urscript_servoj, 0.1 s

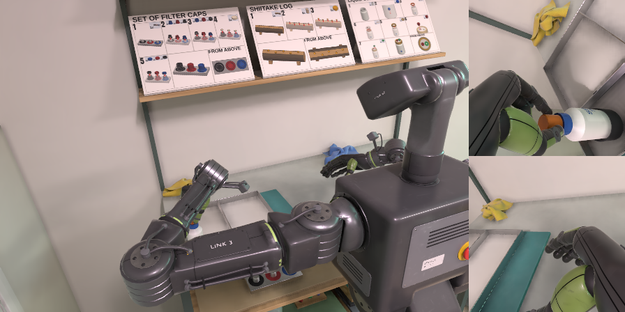R joints 38 57 -37 130 -119 51 -102, 432 -88 163, -1 79 -61, 100 1 0, 83, tips 15 -3 124, 21 95 125, 4 96 125, -12 97 121, -27 95 107. L joints 96 91 -86 131 57 -78 31, 398 421 167, 3 39 -92, -100 5 -1, 6, tips 20 -33 124, 15 -63 125, 7 -45 63, -10 -43 56, -22 -42 51. Torso joints 401. Base. Camera -378 480 699, 88 -23 -41, -29 -95 -9
servoj([0.6633, 0.9883, -0.6501, 2.2752, -2.0813, 0.8874, -1.7744]) # right
rq_move(33) # right
set_thumb([0.015, -0.003, 0.124]) # right
set_index([0.021, 0.095, 0.125]) # right
set_middle([0.004, 0.096, 0.125]) # right
set_ring([-0.012, 0.097, 0.121]) # right
set_little([-0.027, 0.095, 0.107]) # right
servoj([1.6751, 1.5888, -1.5068, 2.2878, 0.9978, -1.3690, 0.5441]) # left
rq_move(238) # left
set_thumb([0.020, -0.033, 0.124]) # left
set_index([0.015, -0.063, 0.125]) # left
set_middle([0.007, -0.045, 0.063]) # left
set_ring([-0.010, -0.043, 0.056]) # left
set_little([-0.022, -0.042, 0.051]) # left
set_torso([0.401])
set_base([0.000, 0.000, 0.0000])

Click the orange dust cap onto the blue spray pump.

rq_move(34) # right
set_little([-0.028, 0.096, 0.107]) # right
servoj([1.6751, 1.5899, -1.5065, 2.2889, 0.9959, -1.3676, 0.5452]) # left
rq_move(255) # left
set_thumb([0.020, -0.048, 0.119]) # left
set_index([0.018, -0.049, 0.120]) # left
set_middle([0.007, -0.044, 0.063]) # left
set_ring([-0.010, -0.042, 0.056]) # left
set_little([-0.021, -0.041, 0.051]) # left
set_base([0.000, 0.000, -0.0001])
